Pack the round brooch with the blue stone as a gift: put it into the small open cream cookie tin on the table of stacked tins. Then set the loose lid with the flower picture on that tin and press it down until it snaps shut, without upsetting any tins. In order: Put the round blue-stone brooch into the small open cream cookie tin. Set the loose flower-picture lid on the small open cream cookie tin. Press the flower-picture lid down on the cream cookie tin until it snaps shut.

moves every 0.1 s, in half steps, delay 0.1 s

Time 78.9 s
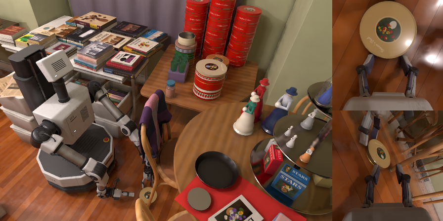C543 R456895448595529508529419448042e410801437 L484911472503586450400500494068e446799527

L493496490
L493496490
L493496490
L494498492
L496498493
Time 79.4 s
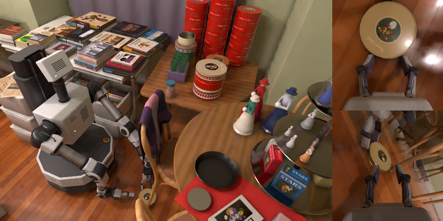C543 R456895448595529508529419448042e410801437 L483911469503586450400500494068e445800526

L496498493
L498498492
L498496492
L497496504
L497496504
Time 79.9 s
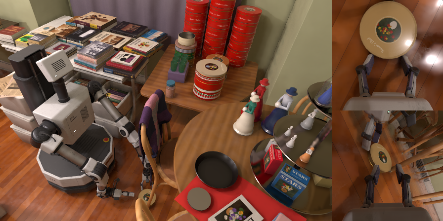C543 R456895448595529508529419448042e410801437 L483911468503587450400500494069e443802526

R500498500
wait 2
R500498500
L499496498
hold
L500496496500498500500
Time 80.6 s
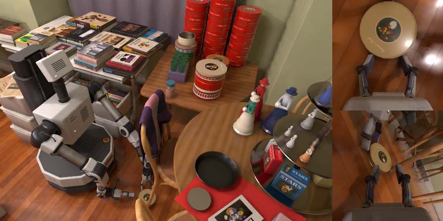C543 R456895447595529508529419448042e410801437 L483911468503587450400500495068e444801525

L500494496498498501500
L498488496
L500482496496500500500
L500478496493500499500
L499476494490498498500
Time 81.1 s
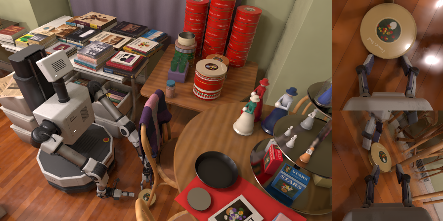C543 R456895447595529508529419448042e410801437 L483910468503586449400500494068e445799525

L498472492490498498500
L500468491488500499500
L502468490488500499500
L499470489488498499500
L499470489488498499500
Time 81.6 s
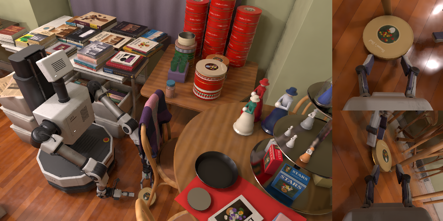C543 R456895447595529508529419448042e410801437 L483903467503581442400500494069e450791524

L497472490489500501500
L500474491491500500500
L499478494491500500500
L499482494493500499500
L498486496496500500500
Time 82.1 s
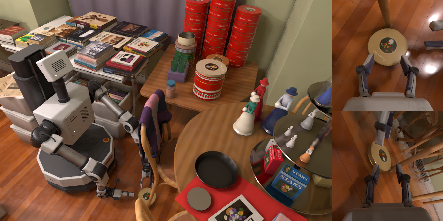C543 R456895447595529508529419448042e410801437 L483897465504576435400500494068e453785523

L499490494
L500496496498500501500
hold
L498498501
hold
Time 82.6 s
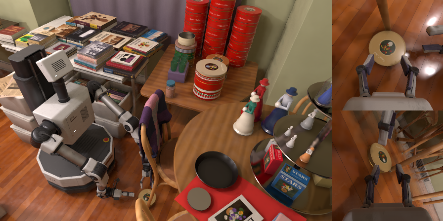C543 R456895447595529508529419448042e410801437 L483895464504575433400499494068e453784522

hold
hold
L498504510504502498500
L498514519508502498500
L498526526516500501500
L497536529523500502500
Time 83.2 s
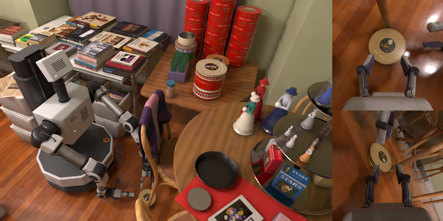C543 R456895447595529508529419448042e410801437 L483897466504576435400500494068e453785523

L498542526528500502500
L498544519530500501500
L498540510525500501500
L501532502520500499500
L502522495515498499500
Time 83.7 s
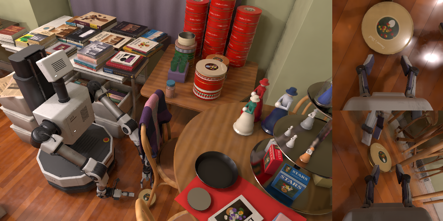C543 R456895447595529508529419448042e410801437 L482908471502589454400499495068e448793523

L499510489
L499502489504500498500
L499500489502500499500
L500498491
L497498495
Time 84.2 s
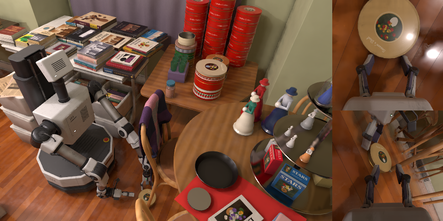C543 R456895447595529508529419448042e410801437 L483911468502592461400500494068e440804524

hold
hold
R500498500
hold
hold
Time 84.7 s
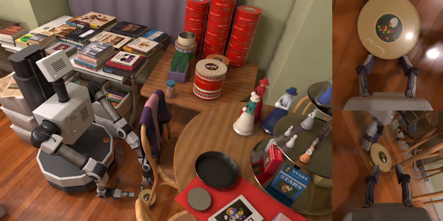C543 R456895447595529508529419448042e410801437 L483911468502592461400500495068e440805524

L498496496
L498494496497498499500
L497492495495498498500
L498490496493498499500
L500486496493500499500
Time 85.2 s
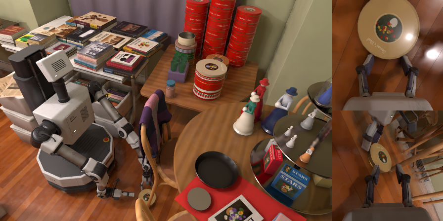C543 R456895448595529508529419448042e410801437 L483911468502591459400500494068e442802524

L500482496493500499500
L500480496491500500500
L500480496491500500500
L500482496493500499500
L500484496493498499500
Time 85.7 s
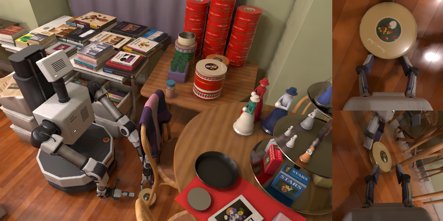C543 R456895448595529508529419448042e410801437 L483908468502589454400500495069e446796523

L500488496493498499500
L500490496
hold
hold
hold
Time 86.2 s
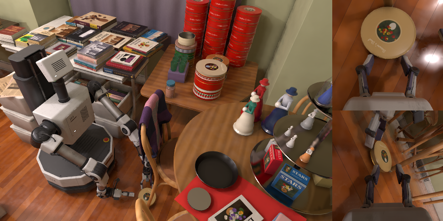C543 R456895448595529508529419448042e410801437 L483906468503588452400500495069e448793523

L500492496497500499500
L499490494495500498500
L499486494493498499500
L498484492490498498500
L500480491488500499500
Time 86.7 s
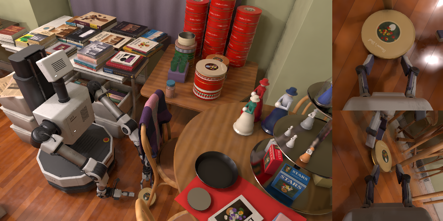C543 R456895448595529508529419448042e410801437 L483905468503586449400500494069e449792522

L500478491487500500500
L500478491487500500500
L499478489487500497500
L499478489487500497500
L501478488488498499500
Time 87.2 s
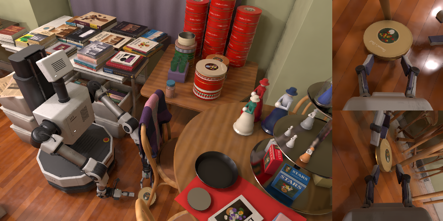C543 R456895447595529508529419448042e410801437 L483900466504580439400501495069e452787523

L501482488488498499500
L498484492488500499500
L500486496491500500500
L500490496496500500500
L499494498497500499500
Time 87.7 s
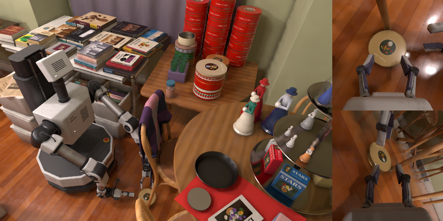C543 R456895448595529508529419448042e410801437 L483896464504575434400500494068e453786523

hold
L499498503
L498498501
hold
L498500505503500501500
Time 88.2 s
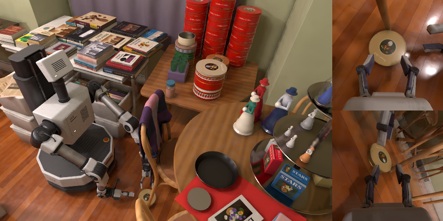C543 R456895448595529508529419448042e410801437 L483896464504574433400500494068e453786523

L499506516507500501500
L499518525514500502500
L497530529521500501500
L496538527523500502500
L497542521523500502500
